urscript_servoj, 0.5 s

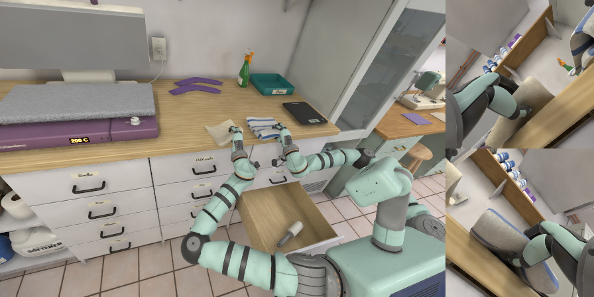R joints 127 34 -83 96 28 -111 133, 723 64 623, 94 0 -34, 34 0 94, 18, tips 13 20 105, 17 51 106, 3 51 106. L joints 69 77 -23 120 5 -62 99, 724 268 623, 94 0 -34, -34 0 -94, 18, tips 13 -22 104, 17 -55 105, 4 -50 105. Torso joints 9. Base. Camera 106 561 1133, 69 -29 -66, -28 -95 13
servoj([2.2230, 0.5949, -1.4539, 1.6759, 0.4839, -1.9309, 2.3173]) # right
rq_move(199) # right
set_thumb([0.013, 0.020, 0.105]) # right
set_index([0.017, 0.051, 0.106]) # right
set_middle([0.003, 0.051, 0.106]) # right
servoj([1.2040, 1.3403, -0.4054, 2.0888, 0.0900, -1.0771, 1.7211]) # left
rq_move(198) # left
set_thumb([0.013, -0.022, 0.104]) # left
set_index([0.017, -0.055, 0.105]) # left
set_middle([0.004, -0.050, 0.105]) # left
set_torso([0.009])
set_base([0.000, 0.000, 0.0000])

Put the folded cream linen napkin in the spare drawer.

servoj([2.2113, 0.5946, -1.4440, 1.6889, 0.4900, -1.9447, 2.3164]) # right
rq_move(255) # right
set_thumb([0.013, 0.028, 0.104]) # right
set_index([0.017, 0.038, 0.105]) # right
set_middle([0.003, 0.040, 0.105]) # right
servoj([1.1908, 1.3459, -0.3987, 2.1002, 0.1046, -1.0846, 1.7221]) # left
rq_move(244) # left
set_thumb([0.013, -0.030, 0.104]) # left
set_index([0.017, -0.048, 0.105]) # left
set_middle([0.004, -0.041, 0.105]) # left
set_base([0.000, 0.000, -0.0001])
